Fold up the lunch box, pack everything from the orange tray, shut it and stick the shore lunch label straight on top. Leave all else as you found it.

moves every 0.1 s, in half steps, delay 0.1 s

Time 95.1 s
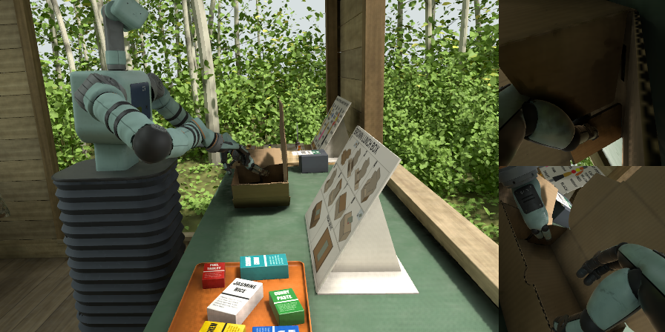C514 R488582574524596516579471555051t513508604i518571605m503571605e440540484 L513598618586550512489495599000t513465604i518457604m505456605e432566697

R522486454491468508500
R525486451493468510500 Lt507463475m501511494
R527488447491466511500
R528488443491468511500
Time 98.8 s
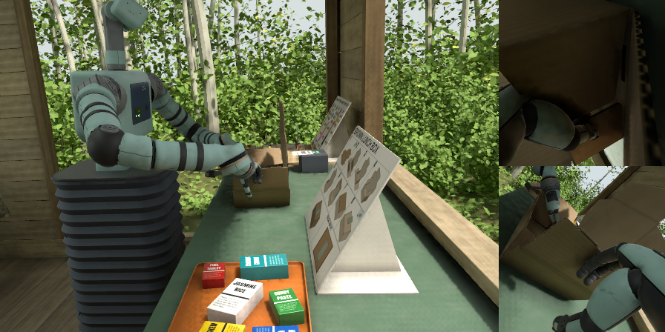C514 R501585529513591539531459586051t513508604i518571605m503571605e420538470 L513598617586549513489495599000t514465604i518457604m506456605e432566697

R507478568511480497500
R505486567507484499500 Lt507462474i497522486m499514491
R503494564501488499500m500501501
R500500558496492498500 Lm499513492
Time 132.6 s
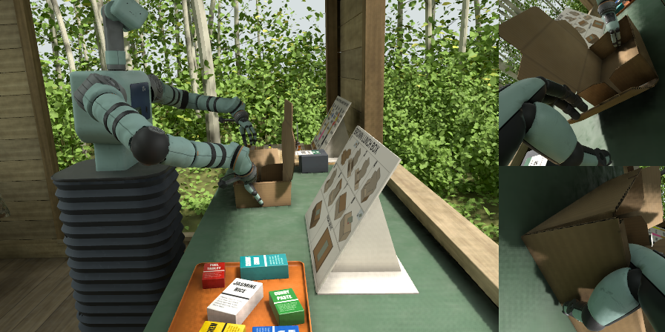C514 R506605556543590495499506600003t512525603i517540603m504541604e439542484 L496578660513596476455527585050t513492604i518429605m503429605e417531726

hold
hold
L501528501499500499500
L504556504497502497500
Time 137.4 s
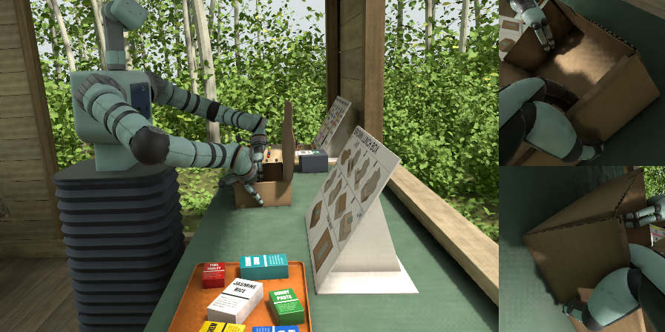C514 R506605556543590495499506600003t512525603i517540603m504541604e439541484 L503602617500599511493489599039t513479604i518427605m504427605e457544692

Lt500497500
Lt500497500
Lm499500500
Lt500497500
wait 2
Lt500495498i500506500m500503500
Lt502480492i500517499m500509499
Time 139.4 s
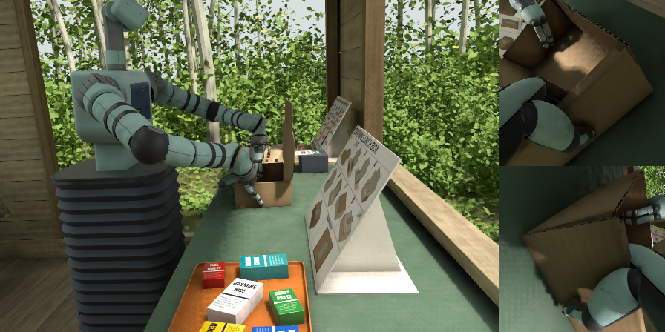C514 R506605556543590495499505600003t512524603i517539603m504540604e439541484 L503603619500599511493489599004t512463602i517448603m504446602e457544692

L500502494497500470500t504479489i500506498
L500504497497500467500t503481491i500505499m500499501
L501506499497502467500t503483492i500504499m500499501
L504508499495502469500t502485493
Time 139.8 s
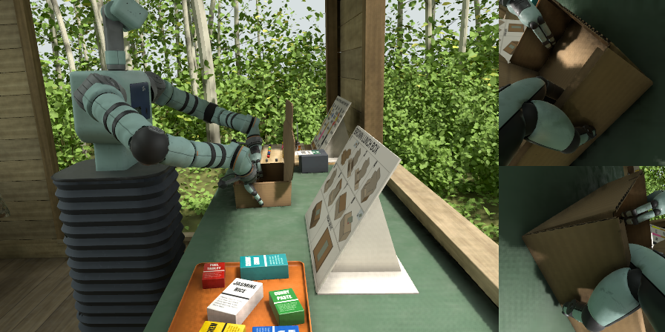C514 R506605556543590495499506600003t512524603i517539603m504540604e439541484 L504603619519598510491492599005t513463602i517447603m504444603e452546697

L503510500496502476500t502486494
L503512500499500482500t502487494
L501516499500500489500t502488495i500505498
L501518499500500494500t502489495
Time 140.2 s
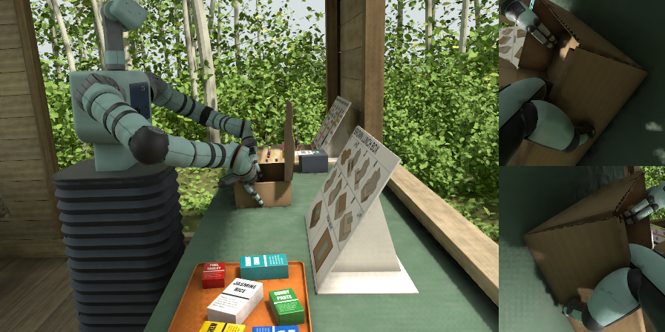C514 R506605556543590495500506600003t512524603i517539603m504540604e439541484 L505604619538592507491496599005t512462602i517445604m504443604e447551699

L501520499502500496500i500505499
L501518499500500497500
L501518499500500497500t503488495i500503500m500499500
hold
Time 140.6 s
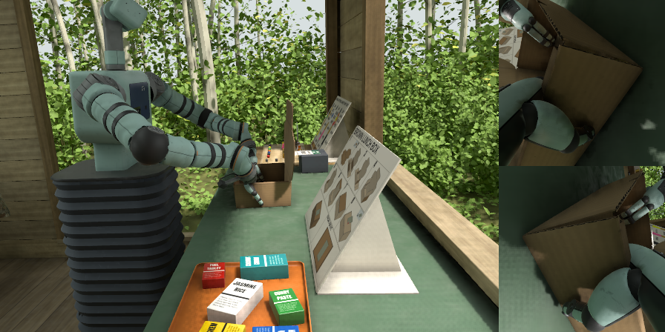C514 R506605556543590495500506600003t512524603i517539603m504540604e440541484 L505605619540591507490497599006t512463602i517446604m504443604e446552699

hold
Lm500499500
hold
hold
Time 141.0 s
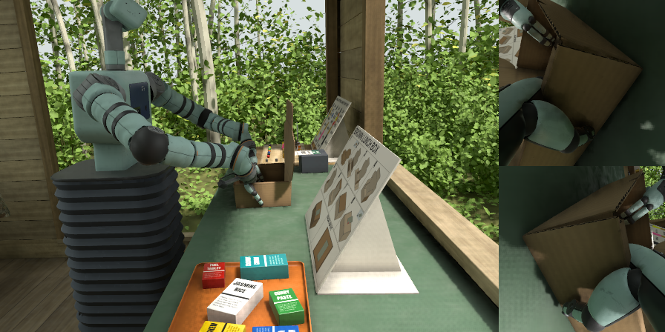C514 R506605556543590495500506600003t512524603i517539603m504540604e439541484 L505605619540591507490496599006t512463602i517445604m504442604e446552699

R499506501t503523492i499487492m500492495 L501510499t502492497i500502499
R499504501t501506499i500497499m500498499 L500506497t500498499i500501500
R497500500500500500500t500499500i500501500m500501500 L499502499t500501500i500499500
R496496498t500499500i500501500m499501500 L500498500500500500500t500501500i500498500m500498500
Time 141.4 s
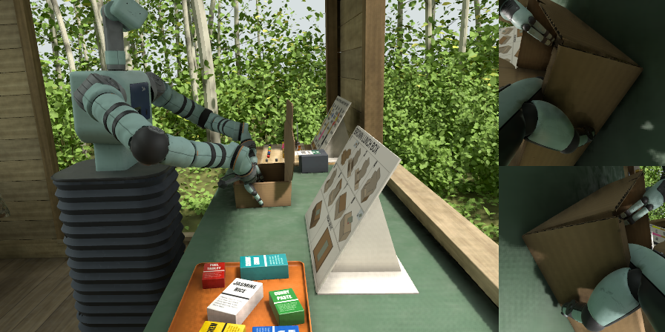C514 R506605556543590495499505600005t512523603i517540603m505540604e439541484 L505605619540591507490496599008t511464602i517445604m504441604e446552699

R497494500500502506500t500499500i500502500m500502500 L500494500498500504500t500502500i500498500m500497500
R500492500500502511500t500498500i500502500m500502500 L500492500498502510500t500502500i500497500m500497500
R500488500501502518500t500495500i500510501m499511500 L500490500497502514500t500510501i500494501m500494501
R500484500502502523500t500489500i500517501m499517500 L501486501497502520500t501515501i500494501m500496501
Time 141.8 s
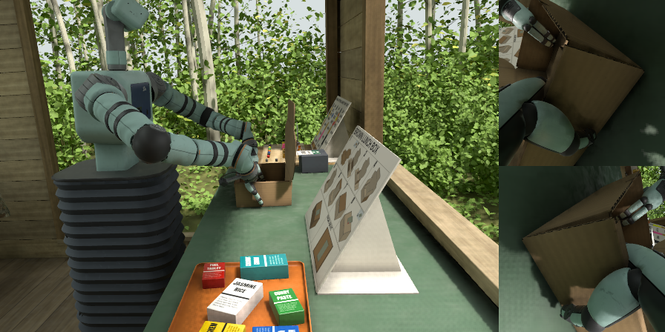C514 R506605556537593496500505600011t512520603i517543604m504543605e440540484 L505604619534594506491497600013t511466603i517442604m504438604e447550699

R501472499503502530500t501490501i500516501m499515500 L501476499496504525500t501514501i500496501m500498501
R504456496505504534500t501496501m500510501 L502464496496504531500t501509501i500500501m500501501
R502440493505504537500t500503501 L500446494496504534500t501505501m500503501
R499428490503504535500t500506500 L497432494495502532500m500503500
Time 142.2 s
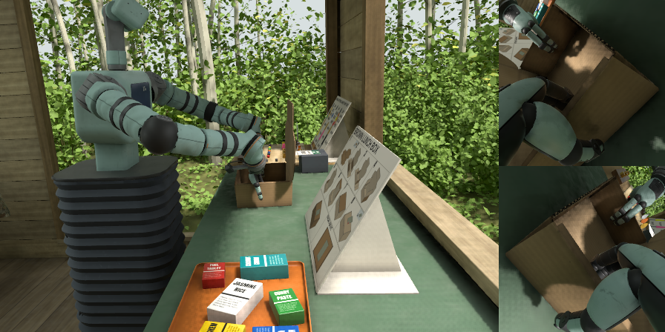C514 R506598555514599498501502600036t513511604i517560605m504560605e445535486 L505599618515599503494498600032t512481604i517437605m504436605e452544698

R489416488504510524500t500505500i500501500m500501500 L484418498497496523500
R478414485503516511500 L472412505497488511500
R465424481501526504500 L467430515498478504500
R460438475500534503500 L471454519499474501500
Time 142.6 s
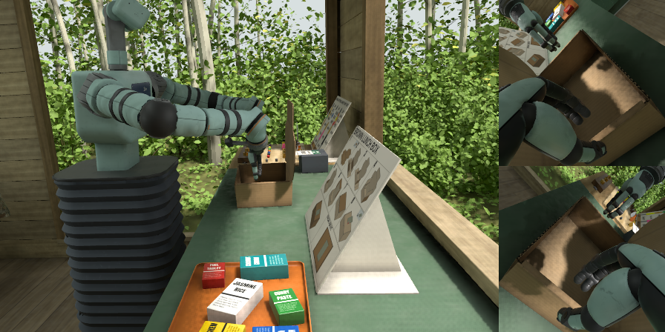C514 R502581552499600500511500599032t513517604i517561605m504561605e446525483 L501582619501600501488500599032t513483605i517438606m504438605e456534700

R465456469499536501500 L485478522499478501500
R473472465499536501500 L498494524499482501500
R477480461497534503500 L501498524500484500500
R479482457497534503500e464462476 L499498523499486499500
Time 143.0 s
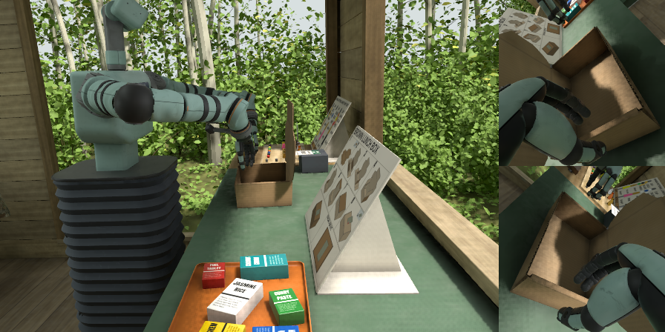C514 R495573544499600499538501593032t513517604i517561605m504561605e436515474 L498578624500600500472500596032t513483605i517438606m504438605e452529706

R479482454496536504500 L498500524497488500500e484490518
R477484453496536504500 L499500525497490500500
R480484450496534504500 L498498527497490497500
R483486450496534504500 L498498527497490497500
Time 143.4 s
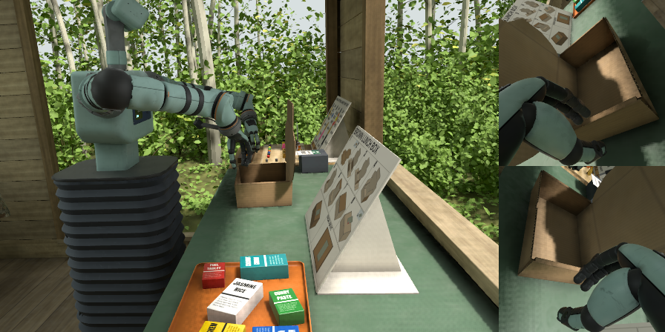C514 R490569532495600497564506577032t513517604i517561605m504561605e424505467 L499578630501600498463503593032t513483605i517438606m504438605e446527712

R483486447494534506500 L501498527497490500500
R483484447494534506500 L501498527497490500500
R482482449496534504500 L499500528497488497500
R479480448496534504500 L498498527497488497500
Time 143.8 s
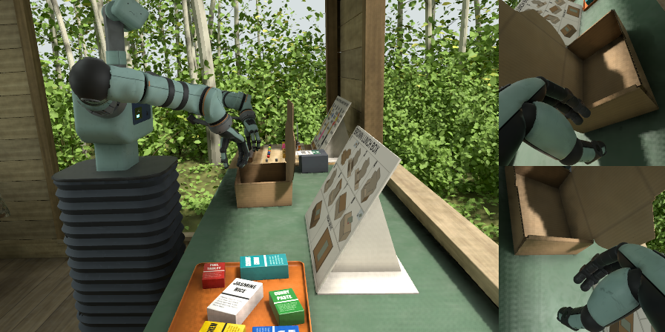C514 R487567521491599495580510560032t513517604i517561605m504561605e417501465 L499578635502600496456505590032t513483605i517438606m504438605e443526715

R477478450496536504500 L498498527499488499500
R477476453496536504500 L499498525499486499500
R479478454497534506500 L501500527499486499500
R477480456500534506500 L499498525497488500500
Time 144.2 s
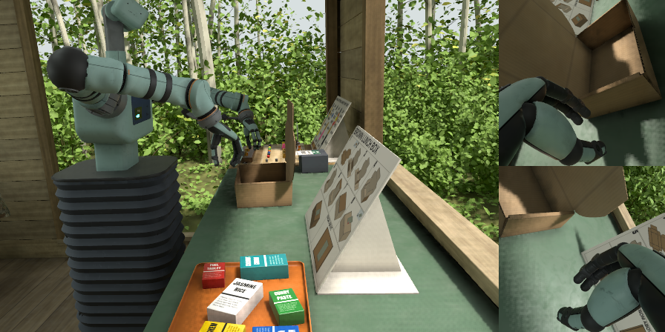C514 R481562510487599496592514536032t513517604i517561605m504561605e408495463 L499578641504600495447507585032t513483605i517438606m504438605e438524718

R479480454498536504500 L499498525497488500500
R477482453497536506500 L499498525499488499500
R477480456500534506500 L499498525499488499500
R477480456500534506500 L499498523497488497500
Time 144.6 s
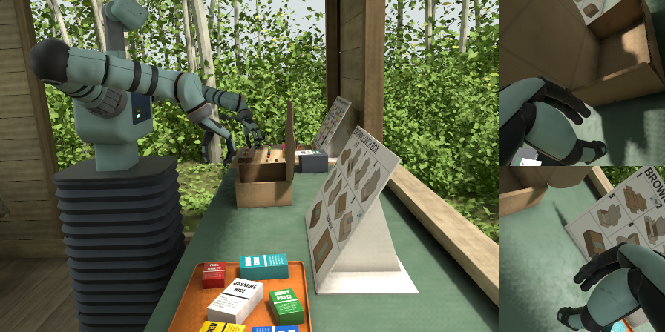C514 R475558498482598501598518507032t513517604i517561605m504561605e397490463 L500579647505600493439509579032t513483605i517438606m504438605e433522721

R479480454498534504500 L498498524497486497500
R479478454498536504500 L498500524499486499500
R477478453500536506500 L499500525499488499500
R476478451500534506500 L499500525499488499500
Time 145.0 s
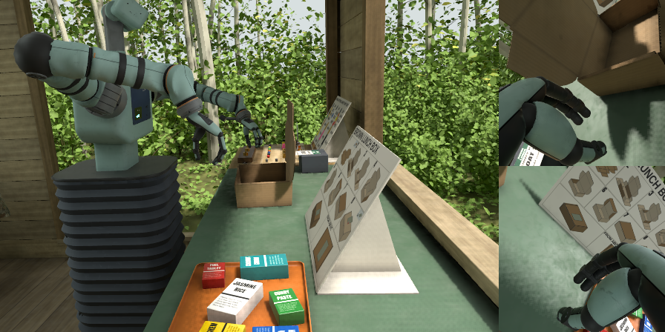C514 R471554489479598505596521483032t513517604i517561605m504561605e392487464 L500579652507599492432511573032t513483605i517438606m504438605e430520723

R477480450500534503500 L498498527500486497500
R477482450500536503500 L498498527500486497500
R479482451501536504500 L498496527499488499500
R479480451501534504500 L499496525499488499500
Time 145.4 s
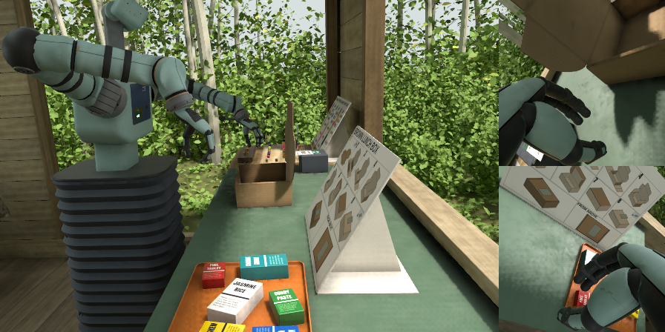C514 R465550477479597513586525455032t513517604i517561605m504561605e384484466 L500579658510599492425513565032t513483605i517438606m504438605e425517725

R477480453501534504500 L499498525500486497500
R477480453504536504500 L499498525497486497500
R477480456504536504500 L498498524497488497500
R476478457501534504500 L498498524500488497500
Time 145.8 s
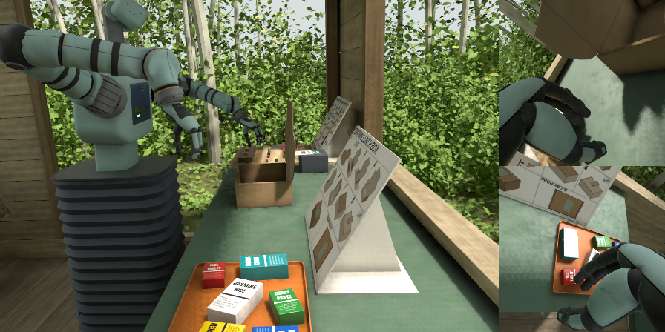C514 R460546467480596521570529435032t513517604i517561605m504561605e380482467 L501579664512599492419515557032t513483605i517438606m504438605e422515727

R476478454501534504500 L498498524500488497500
R477480456503534503500 L498498524499488499500
R480482458503532503500e494502500 L498498521499488499500
R484486466503526503500 L498496518499490499500
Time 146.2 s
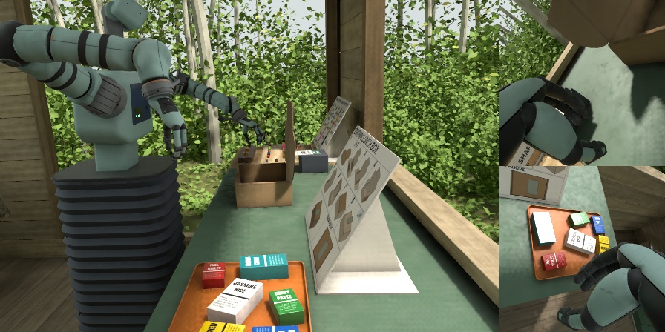C514 R455542459484595527553532421032t513517604i517561605m504561605e378480469 L501579669514599492415516550032t513483605i517438606m504438605e419514727

R491492481500514503500
R494496494499504501500
L499498501
hold
hold
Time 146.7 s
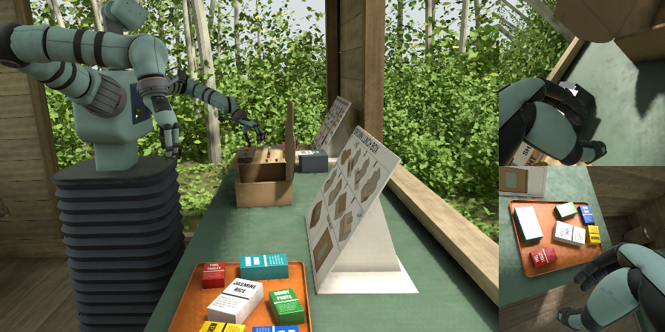C514 R454541456485594529545533417032t513517604i517561605m504561605e377481468 L501579670515599492413517547032t513483605i517438606m504438605e418513728

hold
L496496501
hold
hold
R503512497496488498500t500497500i500503500m500504500 L471484533
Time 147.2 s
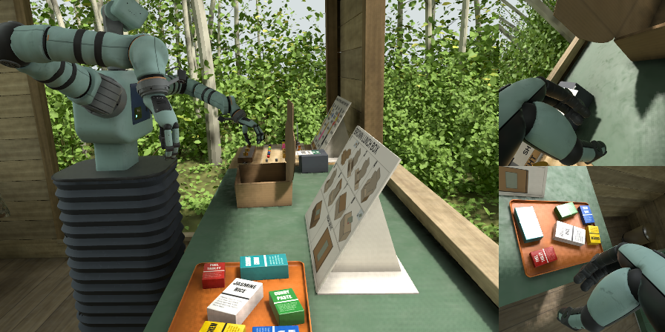C514 R454541456485595529545533417032t513517604i517561605m504561605e377481468 L501579670515599492413517547032t513483605i517438606m504438605e418513728

R507526493493478496500t500491500i500509500m500509500 L445470564
R505524490493480496500t500488500i500512500m500511500 L445470561
R502518490494484497500t500491500 L455480545
R504516493494484497500 L461484537
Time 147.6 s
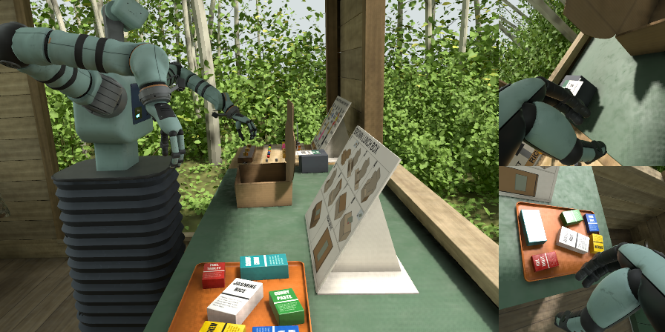C514 R455546454484596524555529421047t513510604i517569605m504569606e378481468 L493575680515599492413517547032t513483605i517438606m504438605e410497728

R506516494494486497500m500502500 L466484537
R504516493494486497500e501504499 L469484537501500501500e472464491
R504514493494486497500 L472486537
R504516496496486498500 L469482535
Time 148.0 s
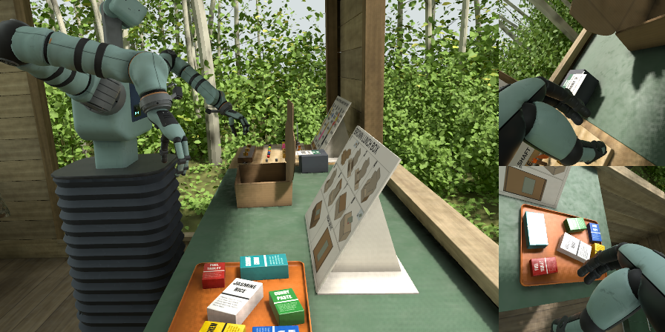C514 R457551452483597517565524428056t513505604i517574605m504573605e379482467 L485573689514599493413516547032t513483605i517438606m504438605e403485725

R503508492494488497500 L469476532
R505520490493482496500 L467484534
R509532489490474495500 L462480539
R512538486487468495500 L470484529
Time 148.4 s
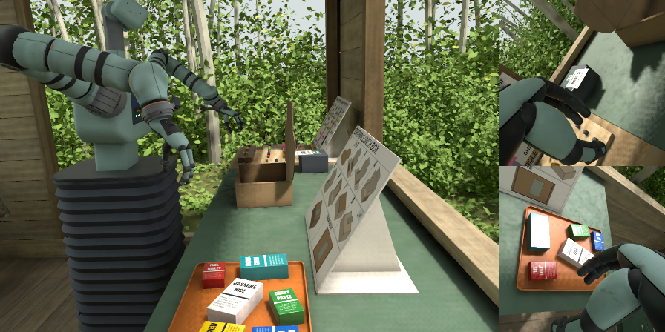C514 R459554450483598512573520435056t513505604i517574605m504574605e379483467 L479569696515599493413517547032t513483605i517438606m504438605e395484724

R512536483487466495500 L484492512e476506498
R513536485489466494500 L496498504500500500500e490508501
R515540486489468494500 L500498500
R513540485489468494500
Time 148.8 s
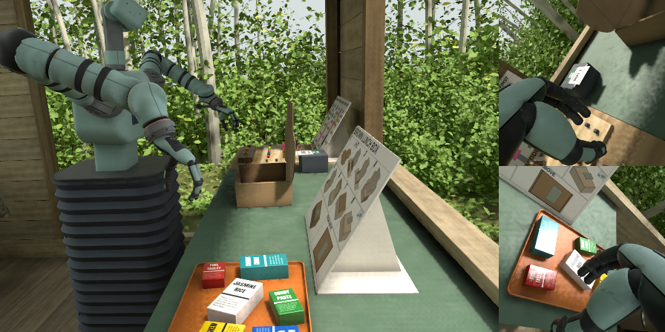C514 R462563446485599499588513454056t513505604i517574605m504574605e382485466 L475567700515599493413517547032t513483605i517438606m504438605e389484724

R510540485489466494500
R510538485486468494500
R510536485486468494500
R510536485489468494500
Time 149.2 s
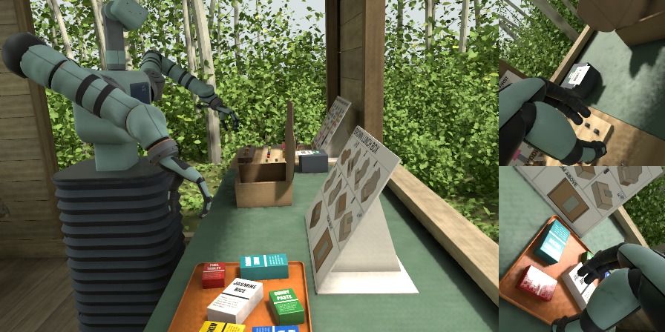C514 R467573441492598485598505479056t513505604i517574605m504574605e387488464 L475567700515599492413517547032t513483605i517438606m504438605e389484724

R512534486490470495500
R509530486490474495500
R509526489493478496500
R504518493494486497500
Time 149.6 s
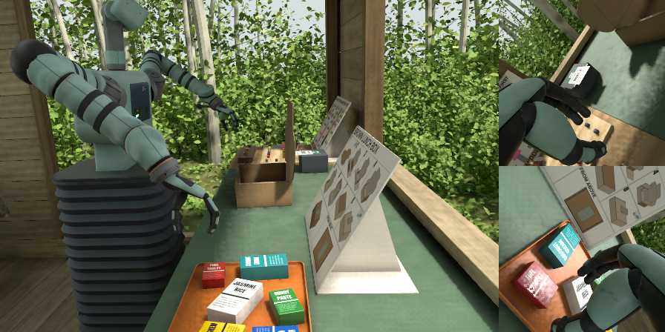C514 R470581438499597477600501501056t513505604i517574605m504574605e391492463 L475567700515599492413517547032t513483605i517438606m504438605e389484724

hold
hold
hold
hold
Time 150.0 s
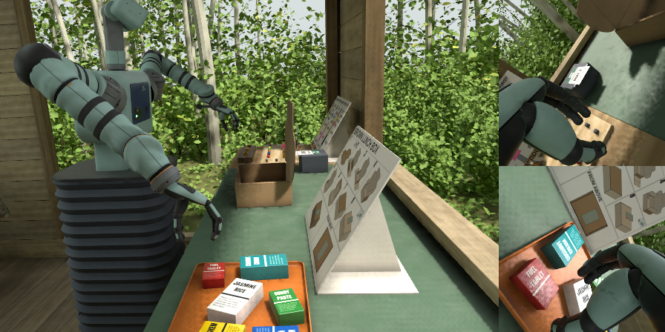C514 R471583437501597475600500505056t513505604i517574605m504574605e392492463 L475567700515599493413517547032t513483605i517438606m504438605e389484724

R518532502i500499500m500499500
R535568502
R532576502
R521570502
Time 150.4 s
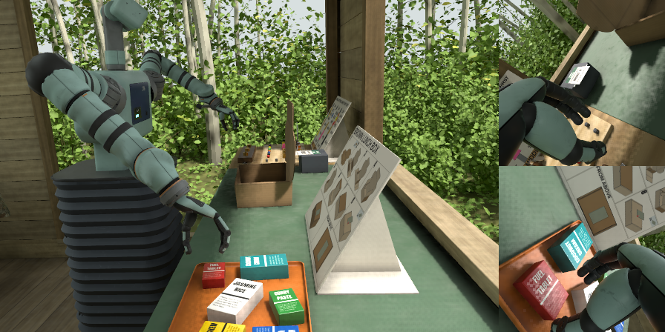C514 R475593438501597475600500505055t513505604i517573605m504573605e398497461 L475567700515599492413517547032t513483605i517438606m504438605e389484724

R511558503
R503544503
R499522501
R499504499
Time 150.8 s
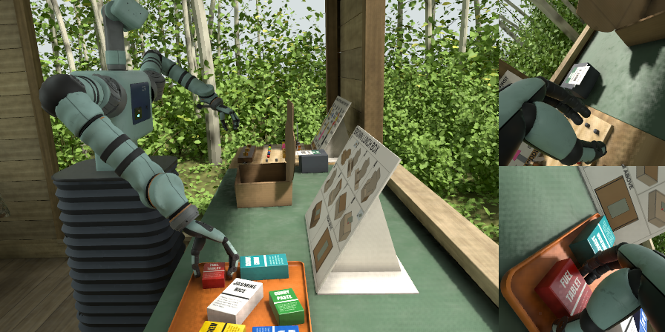C514 R478605438501597475600501505055t513505604i517573605m504573605e403508461 L475567700515599493413517547032t513483605i517438606m504438605e389484724

hold
hold
Rt500503500i500496500m500497499
Rt500506500i500494500m500495499
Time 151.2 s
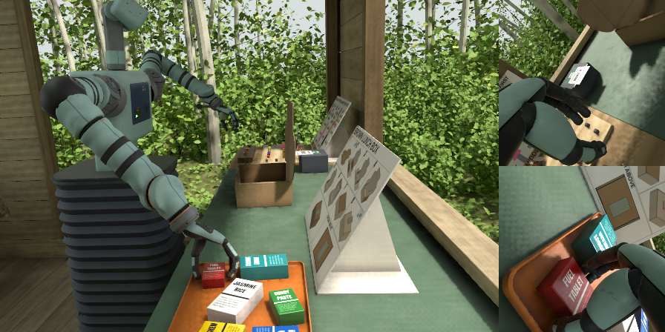C514 R478605438501597475600500505055t513505604i517573605m504573605e403509461 L475567700515599493413517547032t513483605i517438606m504438605e389484724

Ri500494500m500495500
Rt500505500i500495500m500495500
Rt500505500i500495500m500496500
Ri500499500m500495500
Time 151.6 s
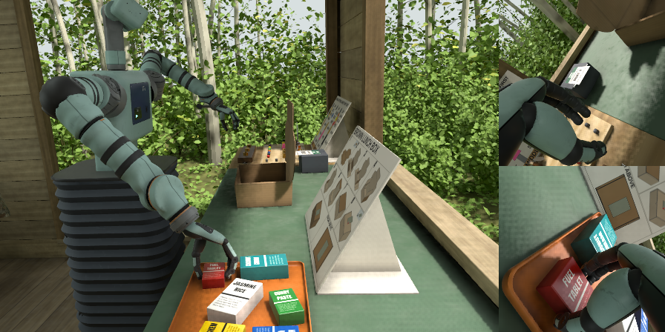C514 R478605438501597475600500505043t513511604i517566605m504566605e403509461 L475567700515599493413517547032t513483605i517438606m504438605e389484724

Rt500502500i500499500m500499500
Rt501510499i500494500m500498500
Rt501517497i500489499m500496499
Rt501520496i500488498m500494498
Rt501520496i500487497m500492498
R499492501i500486497
R497470500
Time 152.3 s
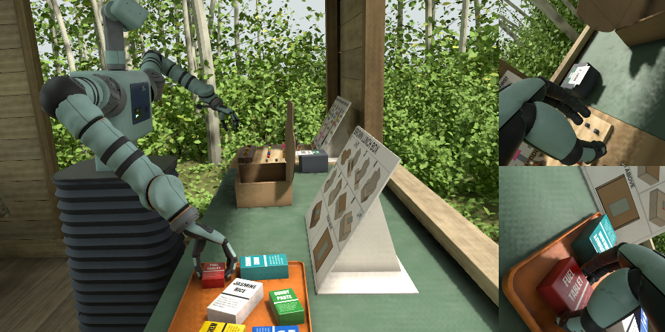C514 R478605438501597475600500505040t513513604i518565605m504565605e403509461 L475567700515599493413517547032t513483605i517438606m504438605e389484724

R497444500t501520496
R496420501
R494410506
R499436523500494500500
